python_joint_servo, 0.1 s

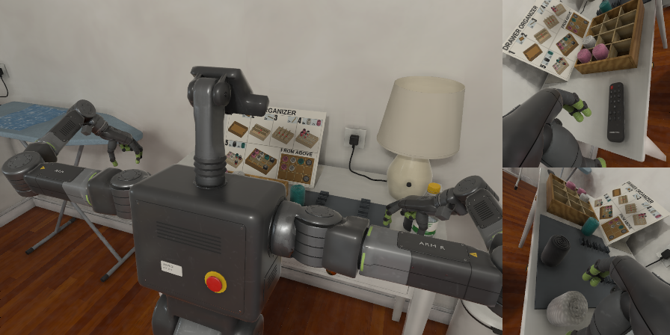R joints 85 96 -80 103 134 -63 -65, 389 -397 102, 2 19 -98, 48 86 18, 75, tips 14 2 125, 24 92 126, 6 91 125, -10 40 66, -21 39 59. L joints 97 97 -76 85 122 -84 -61, 375 545 167, 1 0 -100, -64 77 0, 61, tips 15 -9 125, 24 -85 126, 6 -85 126, -10 -40 66, -21 -39 60. Torso joints 182. Camera -473 -321 738, 80 35 -48, 38 -92 -4
right.servo_j([1.480, 1.669, -1.395, 1.801, 2.344, -1.105, -1.130])
right.gripper.move(0.075)
right.move_thumb(0.014, 0.002, 0.125)
right.move_index(0.024, 0.092, 0.126)
right.move_middle(0.006, 0.091, 0.125)
right.move_ring(-0.010, 0.040, 0.066)
right.move_little(-0.021, 0.039, 0.059)
left.servo_j([1.699, 1.698, -1.320, 1.479, 2.125, -1.466, -1.062])
left.gripper.move(0.061)
left.move_thumb(0.015, -0.009, 0.125)
left.move_index(0.024, -0.085, 0.126)
left.move_middle(0.006, -0.085, 0.126)
left.move_ring(-0.010, -0.040, 0.066)
left.move_little(-0.021, -0.039, 0.060)
torso.move(0.182)

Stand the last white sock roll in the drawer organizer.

right.servo_j([1.477, 1.665, -1.398, 1.801, 2.343, -1.099, -1.132])
right.move_thumb(0.015, 0.002, 0.125)
right.move_index(0.024, 0.092, 0.125)
right.move_middle(0.006, 0.092, 0.125)
left.gripper.move(0.062)
left.move_thumb(0.015, -0.008, 0.125)
left.move_index(0.024, -0.084, 0.126)
left.move_middle(0.006, -0.085, 0.125)
left.move_little(-0.021, -0.040, 0.059)
